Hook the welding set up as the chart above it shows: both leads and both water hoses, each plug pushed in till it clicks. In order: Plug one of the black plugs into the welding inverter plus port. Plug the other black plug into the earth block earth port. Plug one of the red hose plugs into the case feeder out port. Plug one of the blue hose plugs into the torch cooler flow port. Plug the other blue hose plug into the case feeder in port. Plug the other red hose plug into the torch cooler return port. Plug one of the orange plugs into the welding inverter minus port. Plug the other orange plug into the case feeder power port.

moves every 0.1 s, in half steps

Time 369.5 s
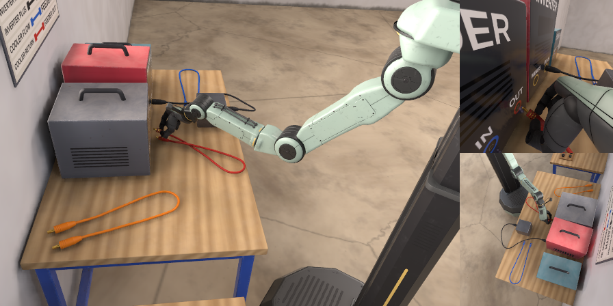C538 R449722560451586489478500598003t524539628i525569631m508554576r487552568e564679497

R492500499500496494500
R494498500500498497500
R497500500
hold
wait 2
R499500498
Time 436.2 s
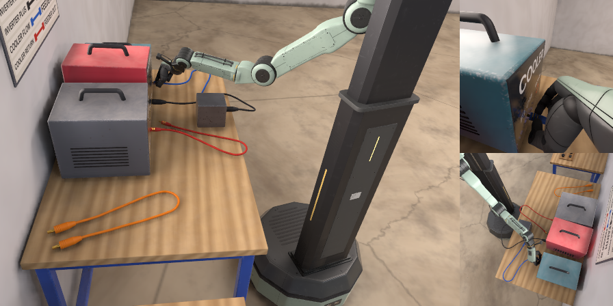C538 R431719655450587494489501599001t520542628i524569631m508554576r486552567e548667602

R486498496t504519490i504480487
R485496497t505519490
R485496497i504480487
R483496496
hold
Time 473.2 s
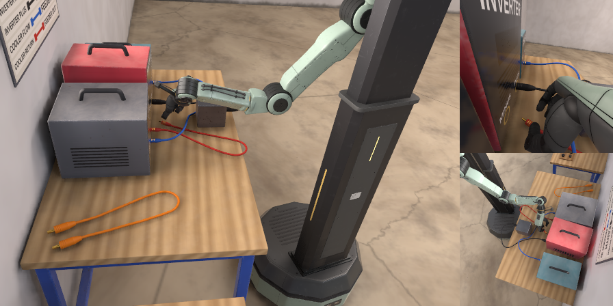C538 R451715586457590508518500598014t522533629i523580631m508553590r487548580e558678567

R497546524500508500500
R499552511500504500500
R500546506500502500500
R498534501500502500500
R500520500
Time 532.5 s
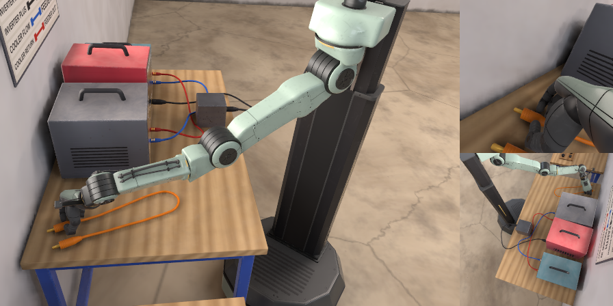C538 R394730444471593479447503585011t523535628i524578630m508552589r487548579e505668473

R500504500i500502501m500501501
hold
Ri500499500
R500500500
hold
Rt500501500
Rt500504500i500496500
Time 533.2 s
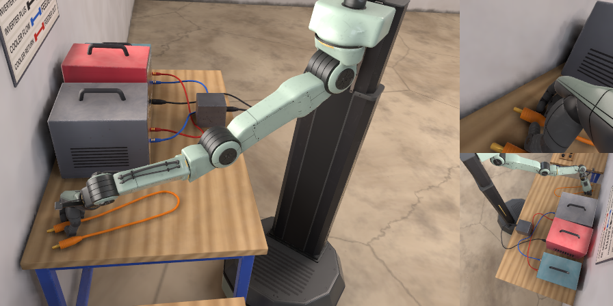C538 R394731444471593479447503585014t522533629i523579630m508553590r487548580e505668473

Rt500505500i501495500
Ri501495500
Rt500498500i501495500
Ri500499500
Rt500501499i500498499m500500498r500500499
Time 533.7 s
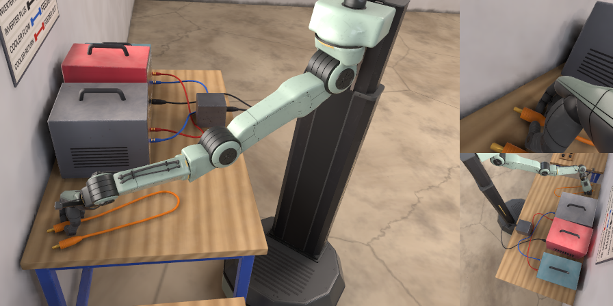C538 R394731444471593479447503585009t522534629i524573631m508553590r487548580e505668473

Rt500505498i500496498m500499496r500500496
Rt501506497i501495497
Rm500500496r500500496
Rt500506498i501494497m500500496r500500497
Rm500500496r500500497
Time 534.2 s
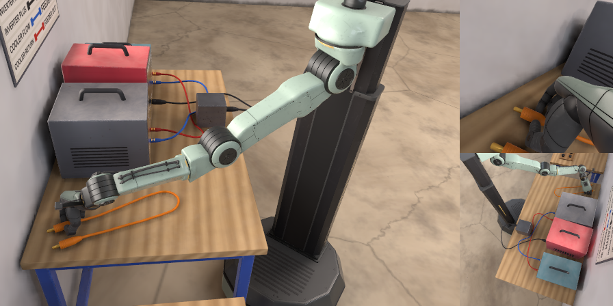C538 R394731444471593479447503585006t523537628i524573630m508552584r487548574e505668473

Rm500500496r500501497
Ri501493497m500500496r500501497
Rt501509497i502490496m500500496r500501497
Rt501510496m500500497r500501497
R500496500i502489495m500501497
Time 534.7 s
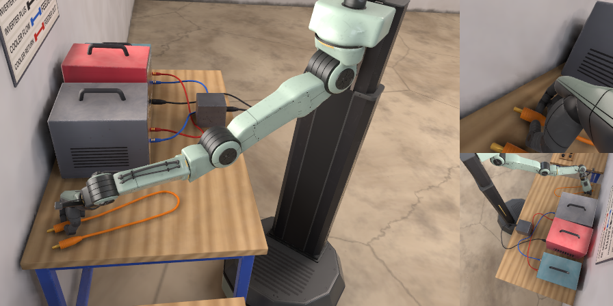C538 R394731444471593479447503585006t522537628i524573630m508552578r487550570e505668473

R500492500t501511496r500501498
R501488502m500502499r500502498
R503484503
R504482505
R502482506
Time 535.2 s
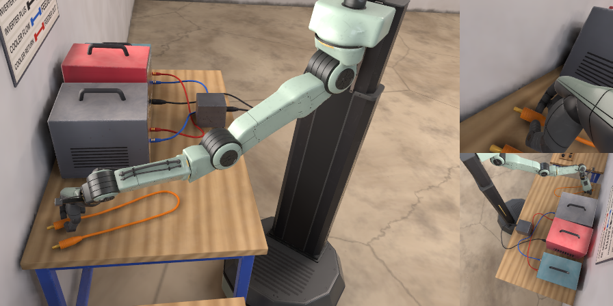C538 R394727444471593479447503585007t523537628i524573631m508554576r486552567e506670473

R501488504
R500494503
hold
hold
hold
R500492500e500494500
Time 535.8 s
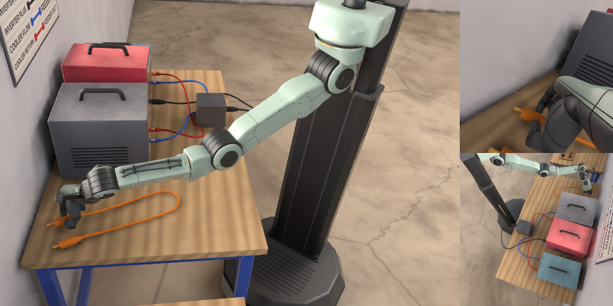C538 R394726445471593479447503585007t523537628i524573631m508554576r486552567e506671474

R500478500e500480500
R500462500e500466500
R502452499e500460500
R502452499e500460500
R500458500e500462500
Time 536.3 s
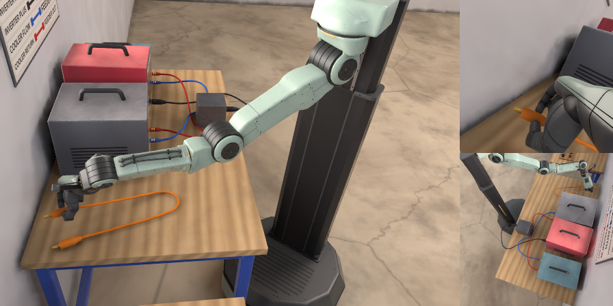C538 R394716445471593479447503585007t523537628i524573631m508554576r486552567e506662474

R500466500e500464500
R501480502e500464500
hold
hold
R500500500
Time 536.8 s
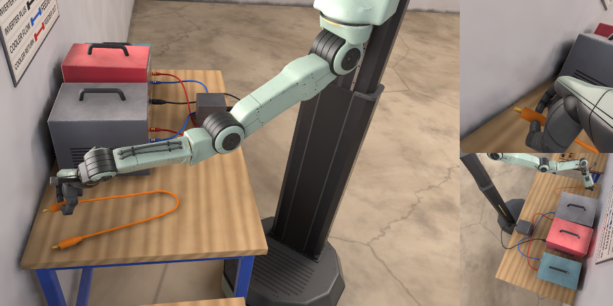C538 R395711445471593479447503585007t523537628i524573631m508554576r486552567e506656474

hold
hold
hold
R508498506
R516498513
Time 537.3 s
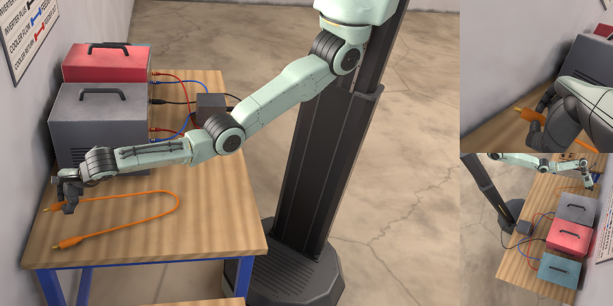C538 R396711446471593479447503585007t523537628i524573631m508554576r486552567e507657474

R527500519500502500500
R535500525501504502500
R540500529
R539500530503502500500
R538502528
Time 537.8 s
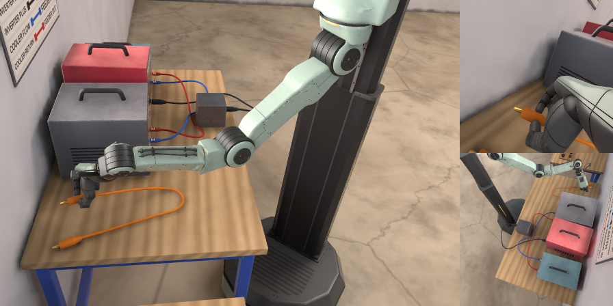C538 R405711453470593481449501586007t523537628i524573631m508554576r486552567e516672479

R538502528502504499500
R539502527
R541502526501502502500
R541502526501504502500
R539500527
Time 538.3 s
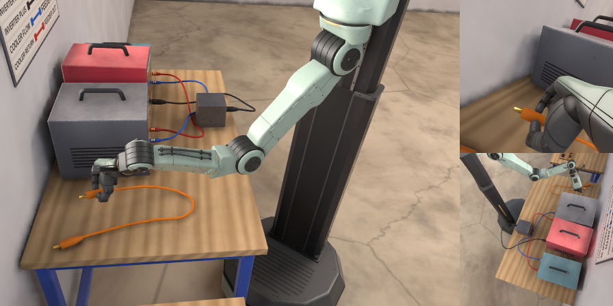C538 R416711461468593482452501588007t522537628i524573631m508554576r486552567e525683484

R539500527502504499500
R539502527502506499500
R541502526502508499500
R539502527502508499500
R539500527500508500500
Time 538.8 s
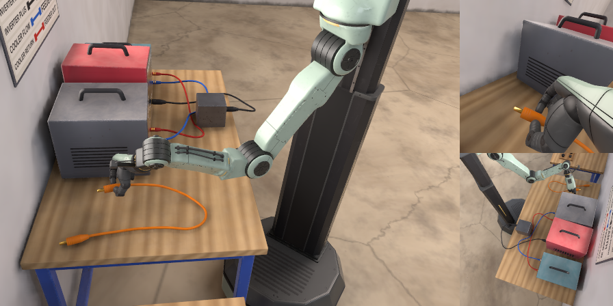C538 R427712469467593485457500590007t522537628i524573631m508554576r486552567e533690489

R540500529500508500500
R540500529502510499500t500510496i502488494
R538500528502510499500
R539502527502508499500
R539504527499508498500
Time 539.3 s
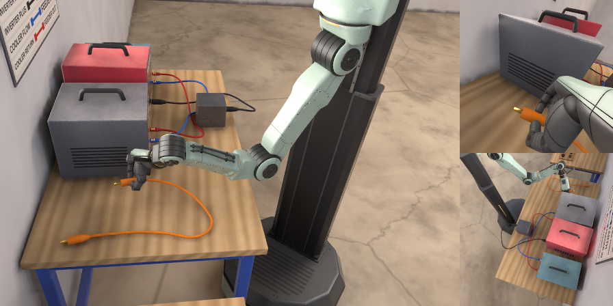C538 R439712477466593487465500594007t522537629i524572631m508554576r486552567e541695493

R534502524499508498500
R530500522502508499500
R523500517
R518502511502504499500
R508500506
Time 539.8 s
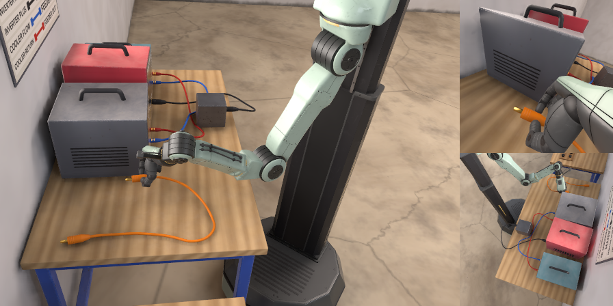C538 R445712482466593490470500596007t522537629i524572631m508554576r486552567e546698495

hold
hold
hold
R509500508
R520500514500502500500
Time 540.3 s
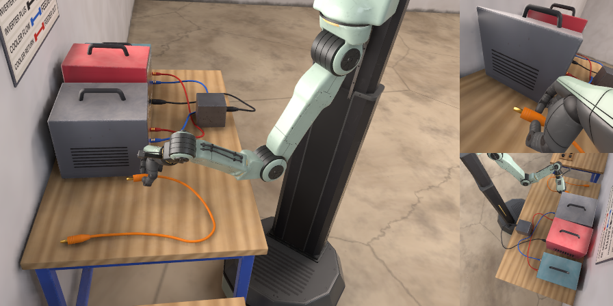C538 R447712483466593490471500596007t522537629i524572631m508554576r486552567e547699496

R530500522500506500500
R535500528500506500500
R535498531500506500500
R532498531500508500500
R530500532500508500500
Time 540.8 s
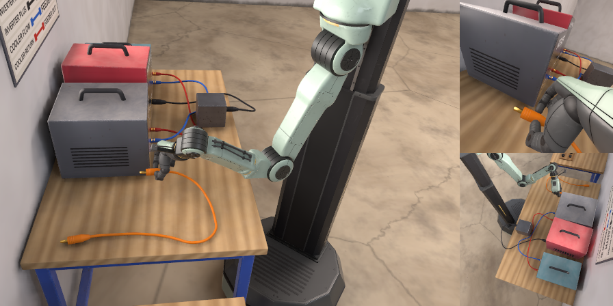C538 R456712491465593492477500597007t522537629i524572631m508554576r486552567e553702500

R529500536500506500500
R528500539500506500500
R527498537500506500500
R523498539502506499500
R520498541500508500500
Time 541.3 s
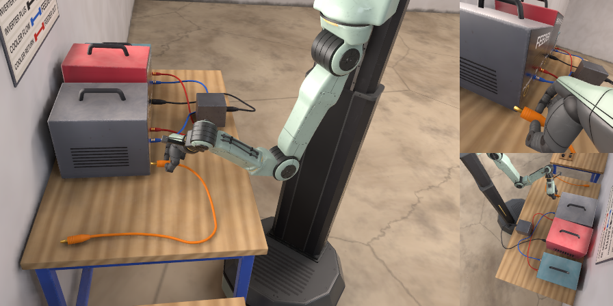C538 R462712501464593493482500598007t522537629i524572631m508554576r486552567e560705505

R517496544500508500500
R512494548500506500500
R512494548501506502500
R512496548501506502500
R511496546500506500500
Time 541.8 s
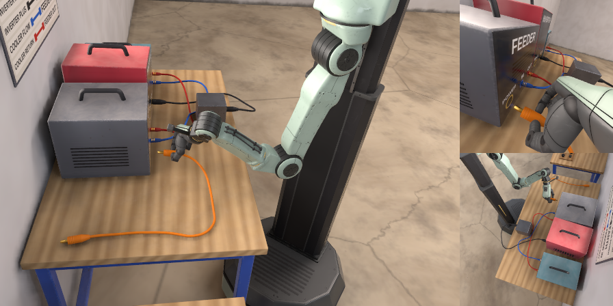C538 R466711514463593495489500599007t523537629i524572631m508554576r486552567e563706509

R511498546500504500500
R508498546501502502500
R505496546501502502500
R502496546
R501496547500502500500
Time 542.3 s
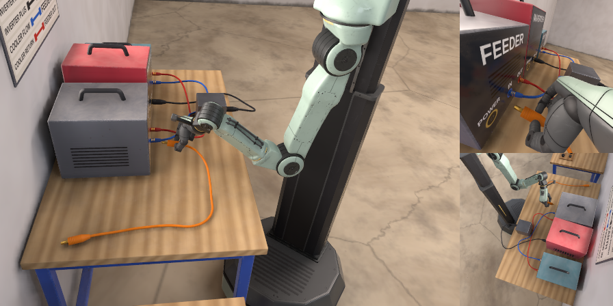C538 R468710528462592496491501600007t523537629i524572631m508554576r486552567e566707512

R499496548
R499496548501502502500
R499496545
R501496547501502502500
R496496548
